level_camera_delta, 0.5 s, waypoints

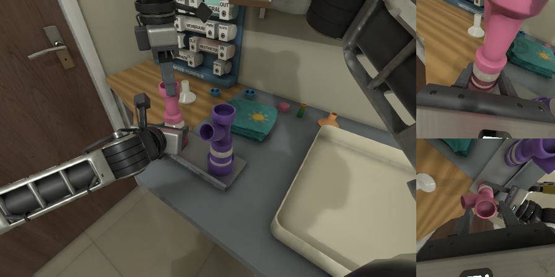R -89 203 401, 1 100 0, 29 0 -96, 57. L -90 333 399, 22 44 87, 97 1 -25, 51. Base. Head -21 43. Camera 395, 0 68 73, 100 0 0

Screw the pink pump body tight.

R500503500499389500499 L500500500500500500490 B500500500
